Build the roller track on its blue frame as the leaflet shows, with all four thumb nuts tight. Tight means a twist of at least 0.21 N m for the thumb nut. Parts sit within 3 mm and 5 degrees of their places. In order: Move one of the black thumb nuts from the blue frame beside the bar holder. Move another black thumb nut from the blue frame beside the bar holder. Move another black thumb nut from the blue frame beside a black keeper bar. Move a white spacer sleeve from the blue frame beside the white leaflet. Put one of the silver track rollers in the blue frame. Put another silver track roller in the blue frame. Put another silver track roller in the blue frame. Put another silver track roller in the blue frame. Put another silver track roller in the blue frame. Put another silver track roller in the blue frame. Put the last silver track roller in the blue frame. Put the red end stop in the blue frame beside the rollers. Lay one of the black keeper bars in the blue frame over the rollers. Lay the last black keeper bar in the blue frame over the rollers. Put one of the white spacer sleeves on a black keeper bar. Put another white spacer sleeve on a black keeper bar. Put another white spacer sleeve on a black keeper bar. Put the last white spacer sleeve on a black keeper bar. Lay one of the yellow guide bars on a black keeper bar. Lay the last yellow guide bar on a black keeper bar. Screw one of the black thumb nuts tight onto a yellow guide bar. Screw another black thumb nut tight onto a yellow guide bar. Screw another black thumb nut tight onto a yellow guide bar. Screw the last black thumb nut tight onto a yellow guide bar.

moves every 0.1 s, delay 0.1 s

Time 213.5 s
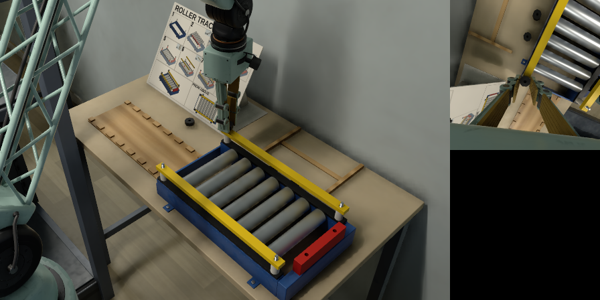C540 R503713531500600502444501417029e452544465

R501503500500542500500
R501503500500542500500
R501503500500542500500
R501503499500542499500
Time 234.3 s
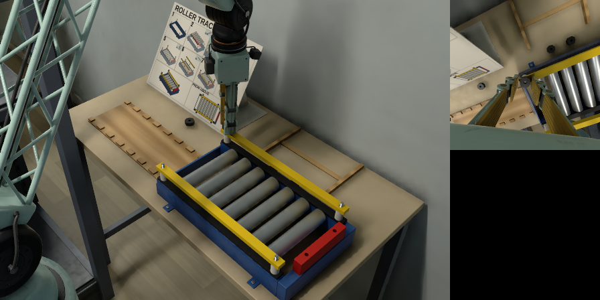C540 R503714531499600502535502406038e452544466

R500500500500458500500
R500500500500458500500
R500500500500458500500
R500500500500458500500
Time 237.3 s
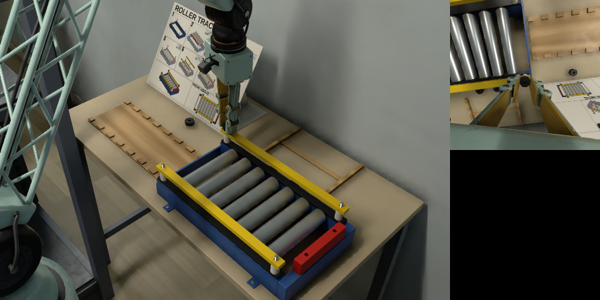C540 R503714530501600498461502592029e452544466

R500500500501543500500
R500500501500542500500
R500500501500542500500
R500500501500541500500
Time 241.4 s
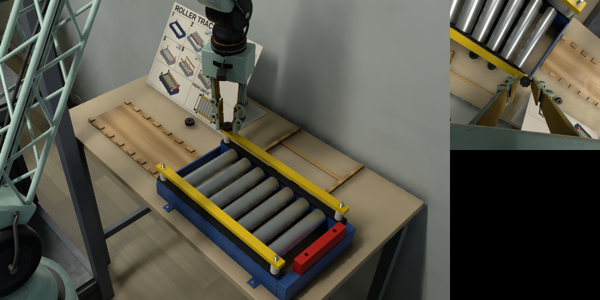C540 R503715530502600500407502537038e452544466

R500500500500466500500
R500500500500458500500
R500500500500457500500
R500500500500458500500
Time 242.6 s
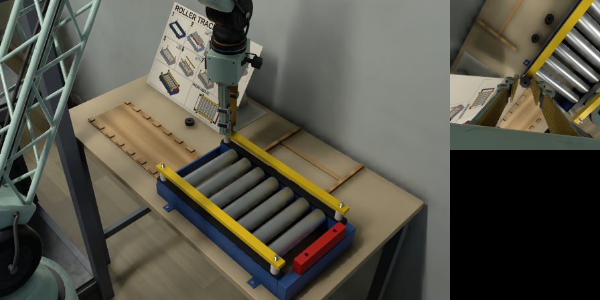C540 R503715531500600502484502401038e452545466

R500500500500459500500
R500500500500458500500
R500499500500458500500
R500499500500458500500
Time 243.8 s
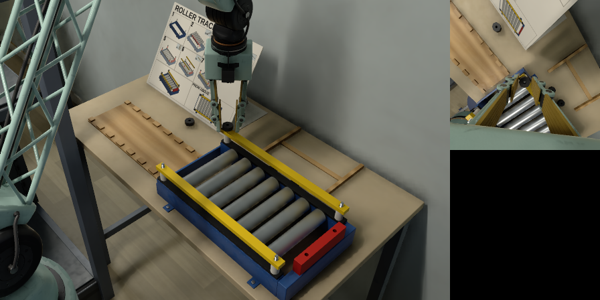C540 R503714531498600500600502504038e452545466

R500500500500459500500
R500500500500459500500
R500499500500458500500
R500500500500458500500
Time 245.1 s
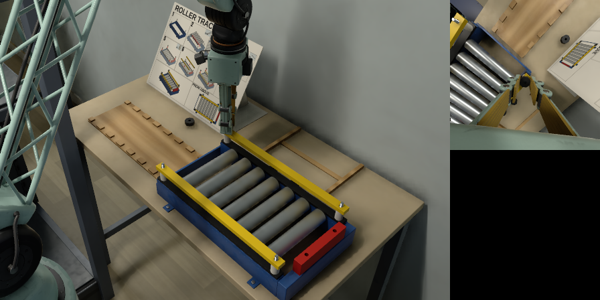C540 R502714530500600498522502598028e452544466

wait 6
R500498501500517500500
R500498501500535500500
R500498501500542500500
R500498500500542500500
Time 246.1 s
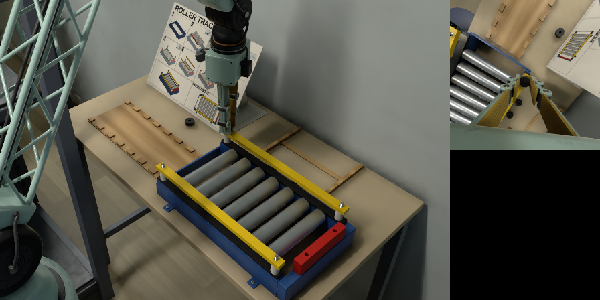C540 R502714530499600498552502586028e452544466

R500498500500542500500
R500498500500543500500
R500498500500542500500
R500498501500542500500
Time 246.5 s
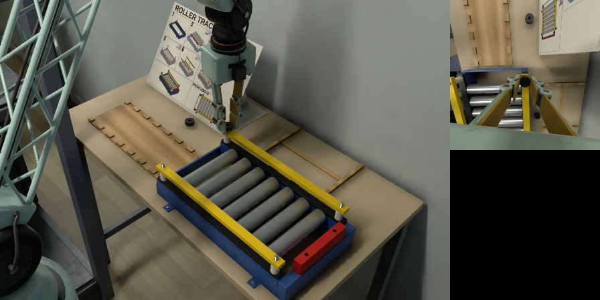C540 R502715530498600499592502540028e452544466

R500499501500542500500
R500499501500542500500
R501499501500542500500
R501499501500542500500
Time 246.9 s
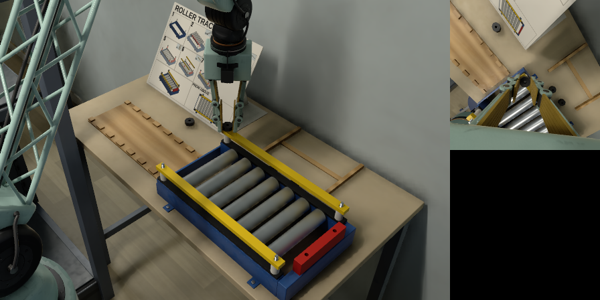C540 R502715530498600500598502480028e452545466

R501499501500542500500
R501499501500542500500
R501499501500542500500
R501499501500542500500
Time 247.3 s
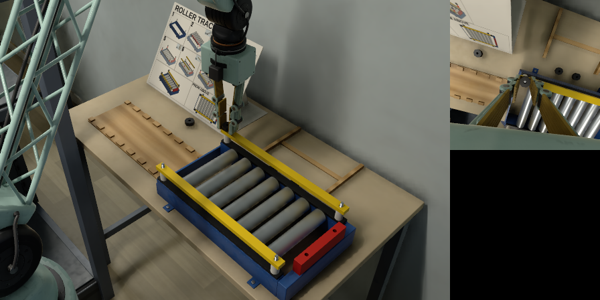C540 R502715530498600501574502432028e452545466

R501499501500541500500
R501499501500542500500
R501499501500542500500
R501499501500541500500
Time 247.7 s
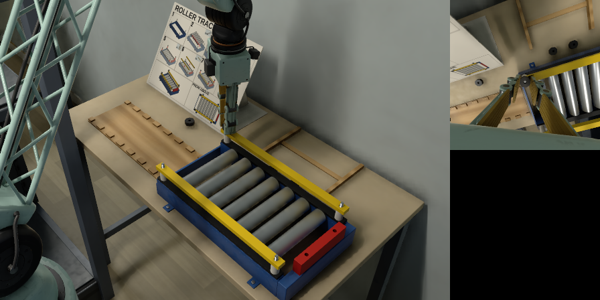C540 R503715530499600501521502402028e452545466

R501499501500534500500
R501499501500528500500
R501499501500524500500
R501499501500524500500
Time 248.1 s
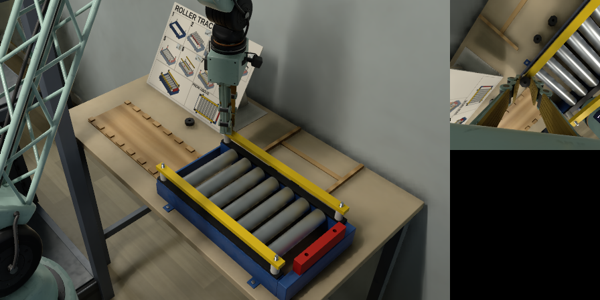C540 R503715530500600502471502404028e452545466

R501499501500524500500
R501499501500524500500
R501499501500524500500
R501499501500522500500
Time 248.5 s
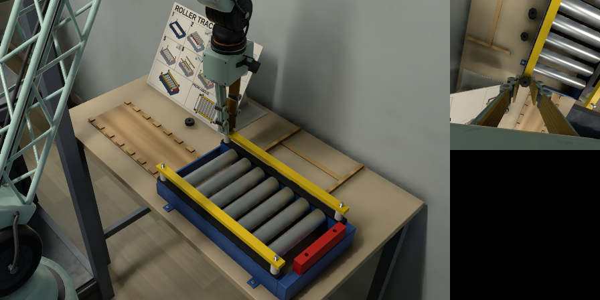C540 R503715530501600502440502420028e452545466

R501498501500517500500
R501498501500512499500
R501498501500510499500
R500500500500499500500
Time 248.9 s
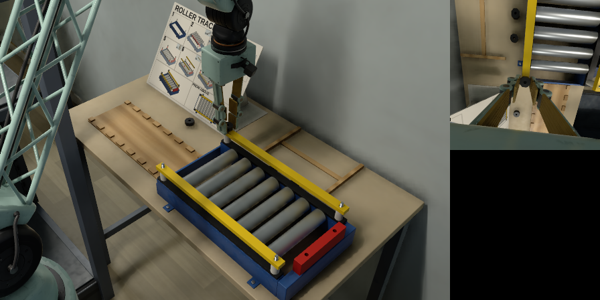C540 R503715530501600501421502438028e452545466

hold
hold
hold
hold
R500500500500503500500
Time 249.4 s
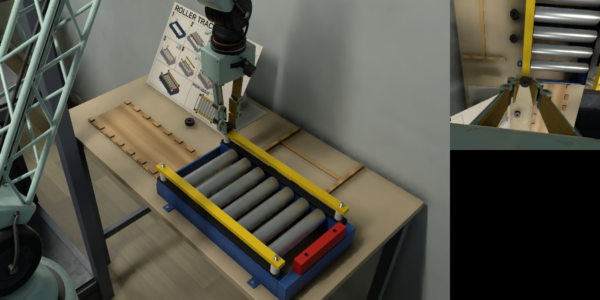C540 R503715530501600501422501438028e452545466

R500500500500507500500
hold
R499500500500504500515
R499500500500502500509
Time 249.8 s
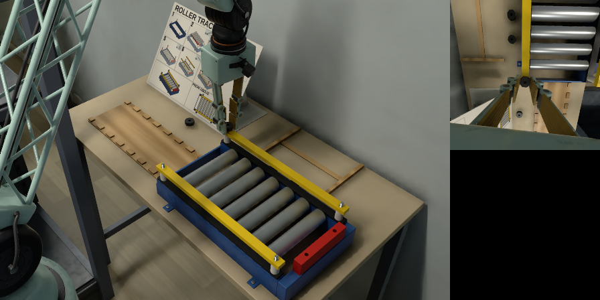C540 R503715530501600501419501441028e452545466

hold
hold
hold
hold
hold
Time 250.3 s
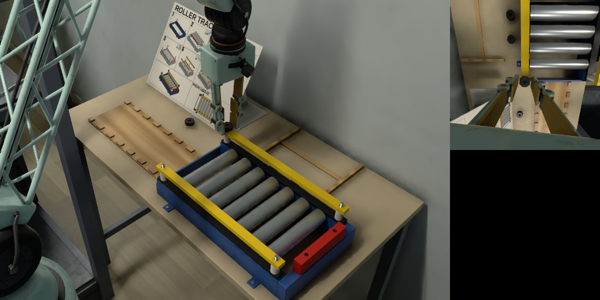C540 R503715530501600501418501443037e452545466

hold
hold
hold
R501501500
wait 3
R500493500
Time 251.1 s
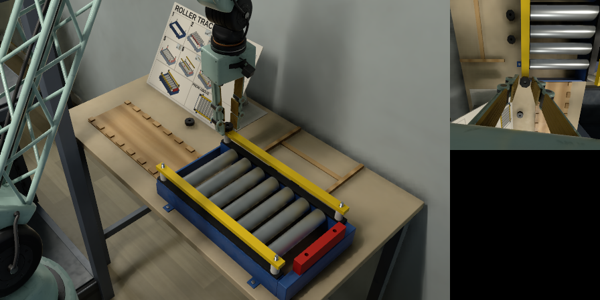C540 R503715530501600501418501443037e452545466

R499486500500500500506
R498480501500499500500
R497480504500497500500
R492486511500490500500
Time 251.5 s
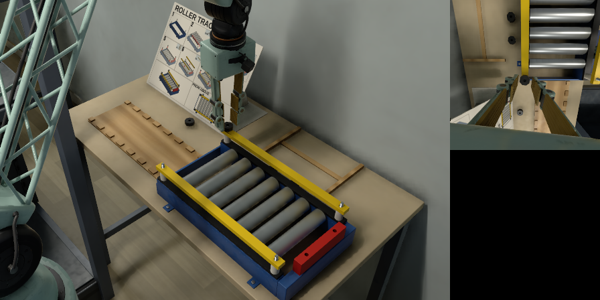C540 R502710530501600501418502442044e450543464

R486496518500482501500
R481506527500475501500
R478512531500470500500
R476517534500468500500
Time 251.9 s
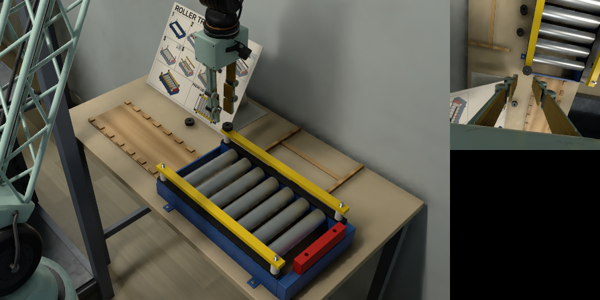C540 R496708539501600501438501421043e446544469

R475518534501468500500
R476521534501468500500
R476521534502468500500
R477523534502469501500
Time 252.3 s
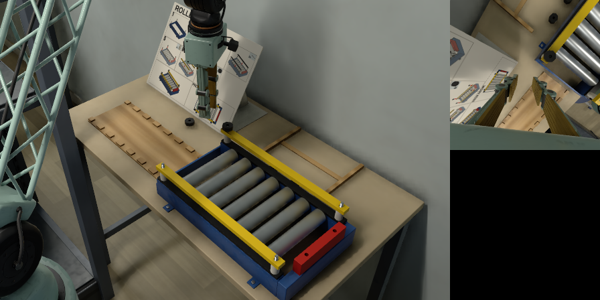C540 R486716553501600501481501402043e443550481

R476523532502470501500
R478524530502472501500
R480524527502475500500
R485523522502480500500
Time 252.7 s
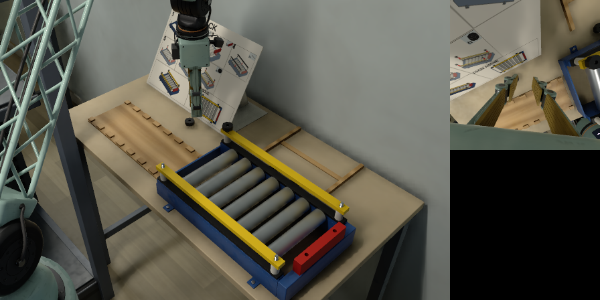C540 R477726567499600501523501403043e441558493

R489521516501486500500
R495516508501492501500
R499512502
R501505500
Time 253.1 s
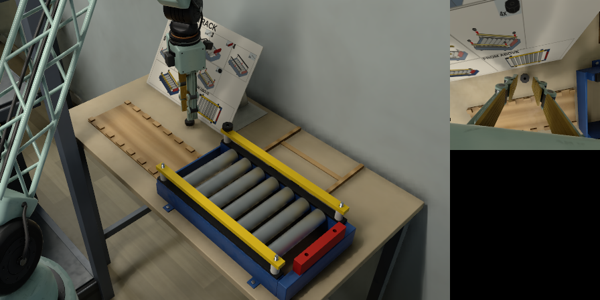C540 R473734572499600500541501409043e440563499

hold
R500500500
R500500499501500500500
hold
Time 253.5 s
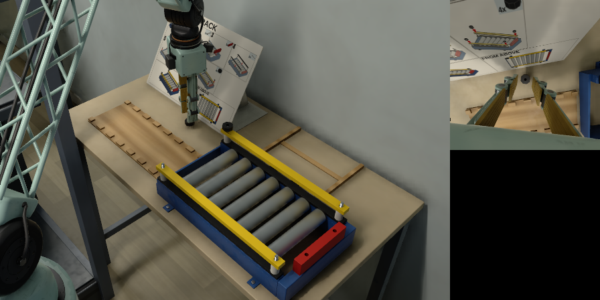C540 R473735572499600501541502409043e441563498

hold
hold
R501505500
R500509499
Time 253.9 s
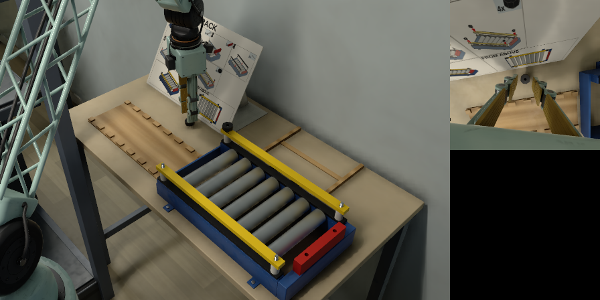C540 R473735572499600502541502409043e441563498

R500514499
R500514500
R501512501
R500508500
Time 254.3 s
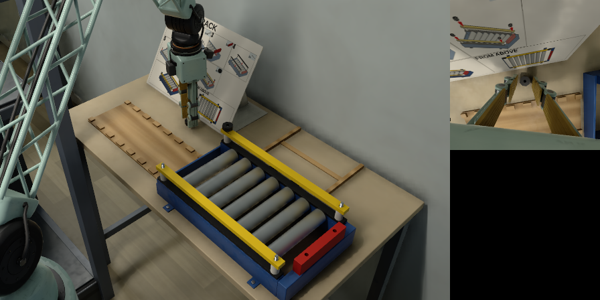C540 R473741572498600502541502409043e442566501

R500503500
hold
hold
R500500500500500500479
hold
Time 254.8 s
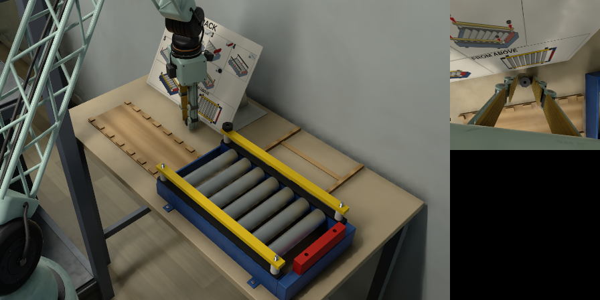C540 R473742572499600502541502409043e442567501

hold
hold
hold
hold
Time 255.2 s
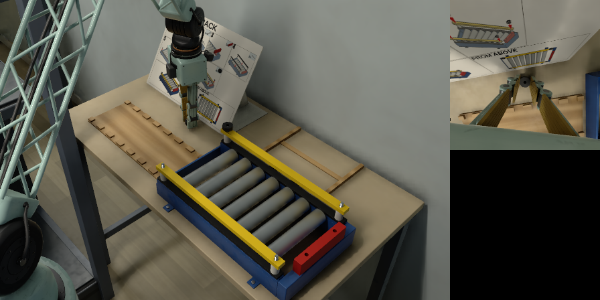C540 R473742572499600502541502409029e442567501

hold
R500500500500500500490
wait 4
R500493500
R500486499500498500500
